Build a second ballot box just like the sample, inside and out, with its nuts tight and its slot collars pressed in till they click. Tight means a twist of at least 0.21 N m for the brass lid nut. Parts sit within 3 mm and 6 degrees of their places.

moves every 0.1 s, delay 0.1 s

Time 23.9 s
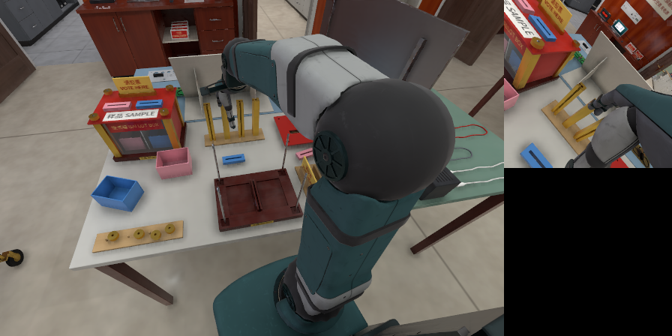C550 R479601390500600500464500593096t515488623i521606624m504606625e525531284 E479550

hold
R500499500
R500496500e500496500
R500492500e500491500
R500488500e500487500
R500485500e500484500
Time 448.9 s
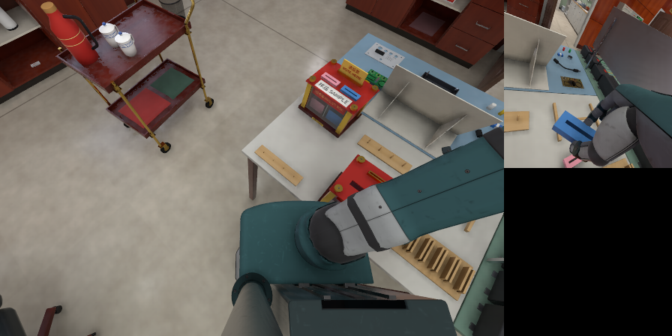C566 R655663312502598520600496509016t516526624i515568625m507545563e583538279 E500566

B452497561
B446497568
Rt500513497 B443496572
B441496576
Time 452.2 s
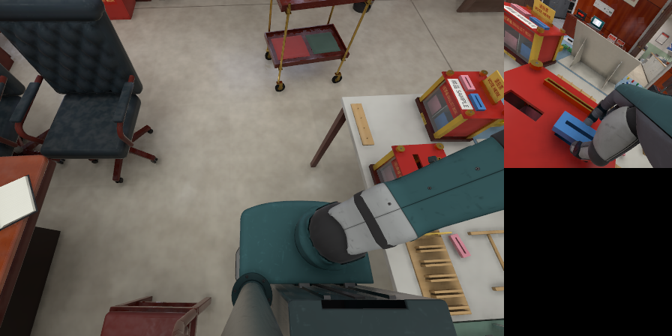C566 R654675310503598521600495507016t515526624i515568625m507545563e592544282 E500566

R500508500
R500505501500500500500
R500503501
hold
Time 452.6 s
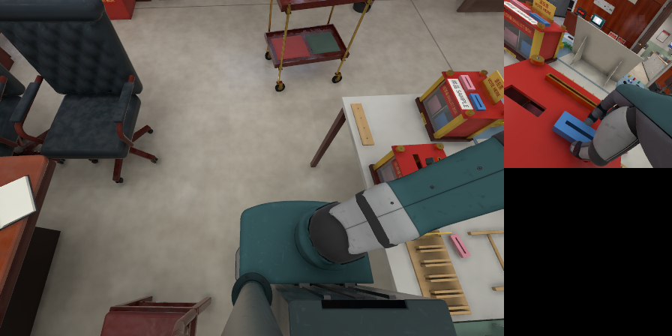C566 R654678311503598521600496507016t515526624i515568625m507545563e594546283 E500566

R500501500
R500502500
R500502500t500513497i502486496
R499503500t501512497
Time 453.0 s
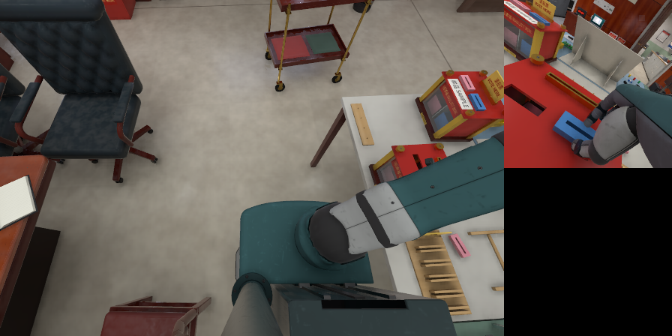C566 R654678311503598521600495507011t515529624i515565625m507545563e595546283 E500566

hold
R500504500i502487497
R500503500
hold
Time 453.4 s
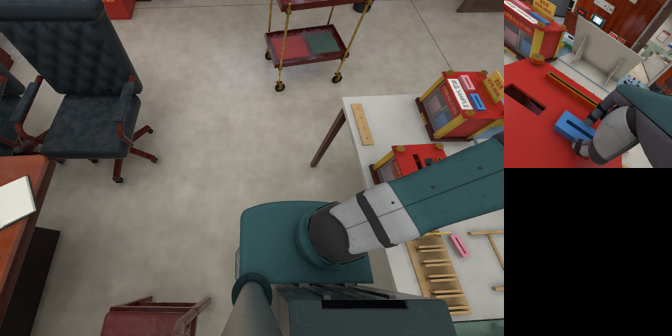C566 R654678311503598521600496507011t516530623i515567625m507546563e595546283 E500566

Rt500512497i502485496
hold
Rt500506499i501491497m500499502
Rt499495500i500502499m500498507
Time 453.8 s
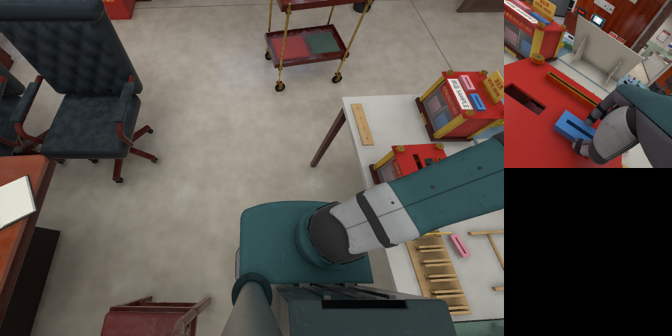C566 R654678311503598521600496507011t516530623i515567625m507545564e595546283 E500566

Rt499488501i500509500m499500507
Rt499488501i500508500m499500506
Rt500490501m500499505
hold
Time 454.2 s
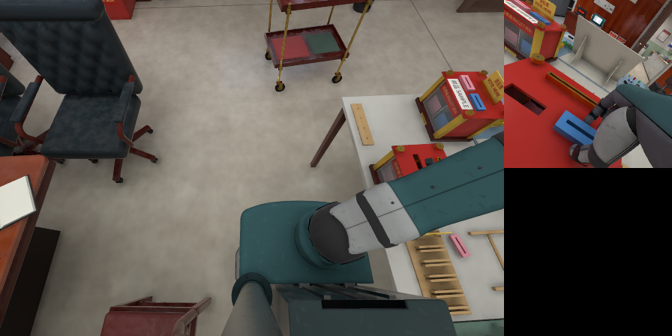C566 R654678311502598521600496507026t515519624i515576625m506544572e595546283 E500566

hold
Rt500500501
hold
Rt500501500
Rt500501500
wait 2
R501499499
R501494499
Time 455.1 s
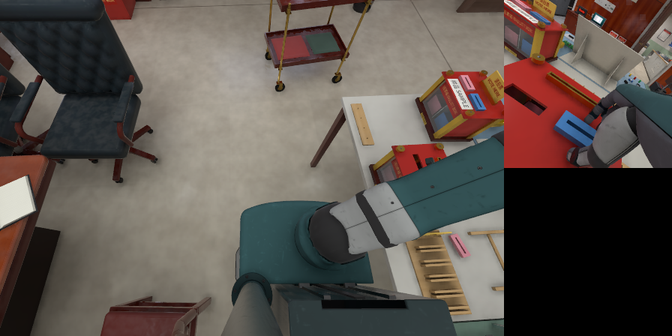C566 R654678311502598521600497507028t515517624i515576625m507543574e594546283 E500566

R501490500
R500489500
R500493500
hold
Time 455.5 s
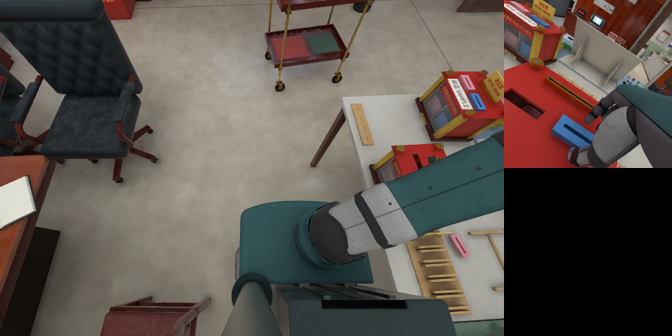C566 R654674311503598521600495507028t515517625i515576625m507543574e592544282 E500566

hold
hold
R506499500500500498500
R512499500501500496500
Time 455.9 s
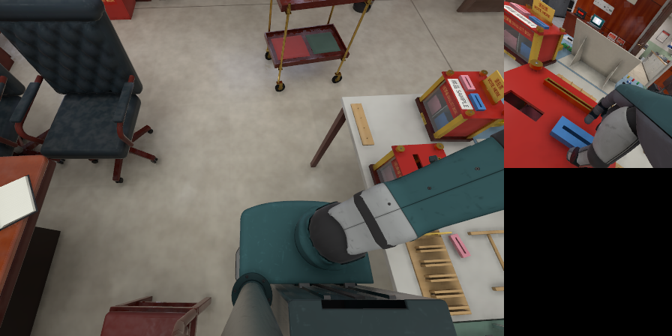C566 R655674311503598521600495507028t515517625i515576625m507543574e592544282 E500566

R514500501501500495500
R513501501501500495500
R507504500
R502506500500500499500
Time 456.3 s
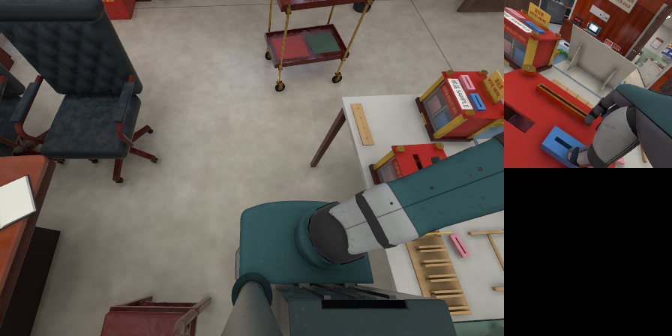C566 R660674311510597523599488507028t515517625i515576625m507543574e595546283 E500566

R501506500
Rt499501500
hold
hold
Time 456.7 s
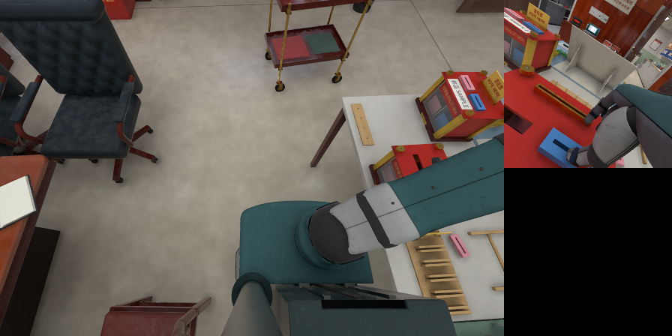C566 R661674311509597522599489507028t516516624i515576625m507543574e595546283 E500566

R502497499t499498500i500503500
R505491497499500499500
R518491488495498498500
R531495477491497498500
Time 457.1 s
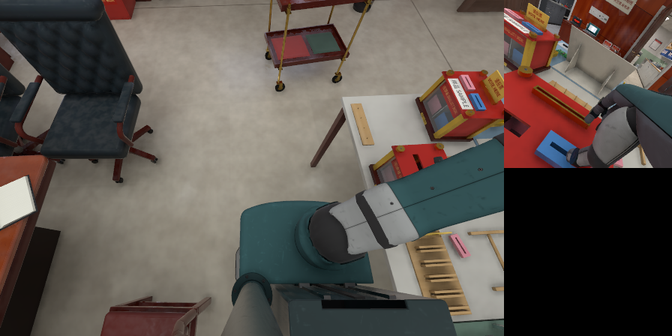C566 R662672310510597521599488508031t515515624i515579625m507543574e594545281 E500566

R538499469489497499500
R540500466488496500500
R539499463488496500500
R537499461489496500500
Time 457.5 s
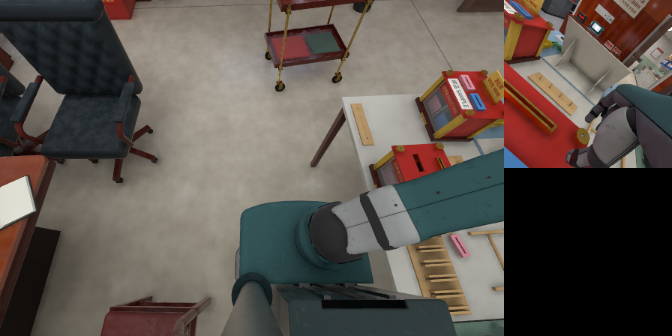C566 R679671296510599505598490516031t515515624i515579625m507543574e599549275 E500566

R536501459489496500500
R535504458489496500500
R531513460490496501500
R525525464492497501500
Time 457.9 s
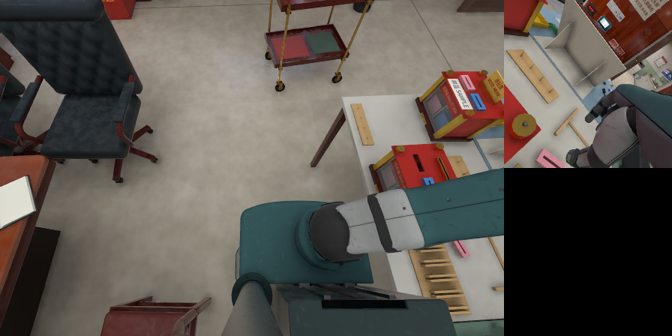C566 R694673279509599489597494523032t515515624i515579625m507543574e607556269 E500566

R517538474494498500500
R509548484497499500500
R504553493
R500554498
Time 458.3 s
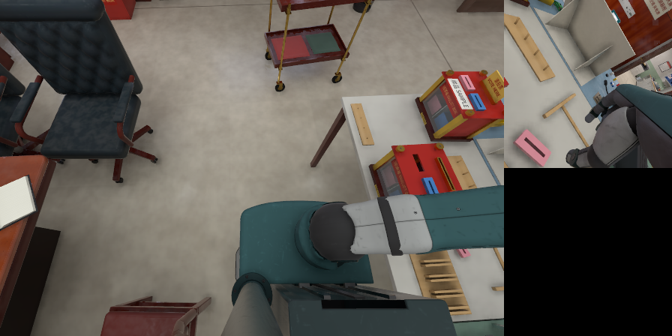C566 R701691269508598482597497526032t515515624i515579625m507543574e618571266 E500566

R499551500
R499546500
R499534501
R499522501
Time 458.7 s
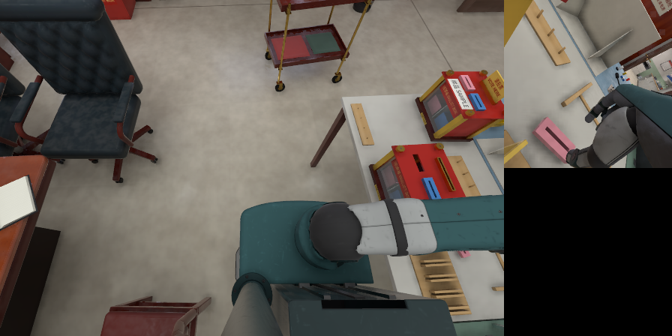C566 R701712268508598482597497526032t515515624i515579625m507543574e624586266 E500566

R500510501
R500503500
hold
hold
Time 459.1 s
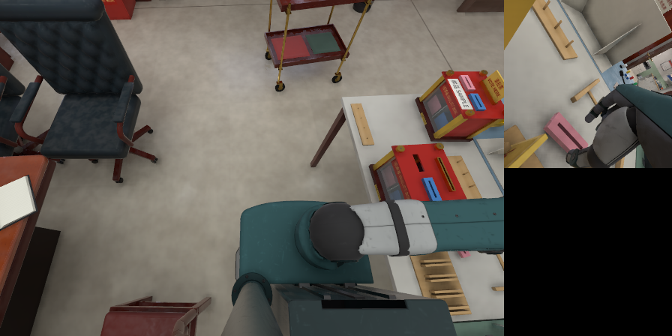C566 R701716268508598482597497526032t515515624i515579625m507543574e624589266 E500566

R500504500499499500500
R500509500
R500513500
R501513500500500499500
R500512500
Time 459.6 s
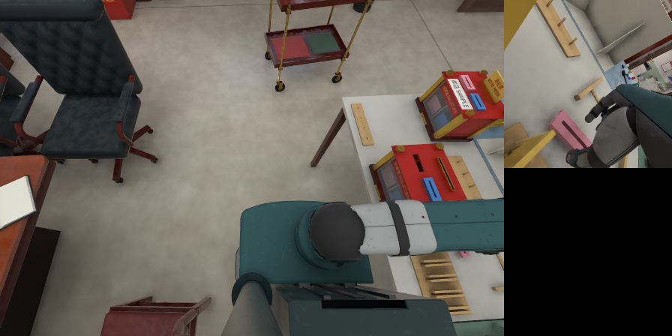C566 R701720268509598481596497527032t515515624i515579625m507543574e626593266 E500566

R499510500
R500505500
hold
hold
